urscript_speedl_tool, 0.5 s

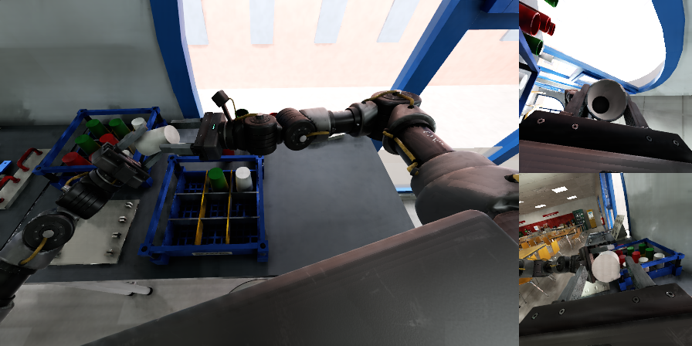R -204 323 338, -100 8 6, 6 0 100, 68. L -262 347 350, 71 -30 63, -41 -91 2, 56. Base. Head -17 54. Camera 1450, 0 81 58, 100 0 0

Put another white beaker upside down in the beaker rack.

speedl(in_tool([-0.010, 0.001, 0.030, 0.00, 0.00, 0.00]), a=5) # right
rq_move(187) # right
speedl(in_tool([0.000, 0.000, 0.000, 0.00, 0.00, 0.00]), a=5) # left
rq_move(147) # left
set_base([0.000, 0.000, 0.000])
set_head([0.00, 0.00])
